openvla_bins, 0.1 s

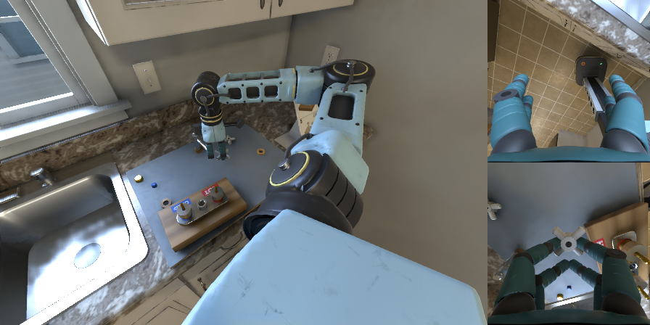R -89 -28 620, -1 67 74, 20 73 -66, 16, tips 19 -16 130, 19 16 130, -19 6 126, -19 -6 126. L -411 328 14, 0 68 73, 45 -65 61, 112, tips 19 66 131, 19 -66 131, -19 -66 131, -19 66 131. Base. Head -63 47. Camera 564, 0 -68 -73

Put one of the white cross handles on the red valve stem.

127 138 111 128 139 140 3 128 128 128 128 128 128 128 128 128 128 128 128 128 128 128 128 128 128 255 128 128 128 128 128 128 128 128 128 128 128 128 128 128 128 128 128
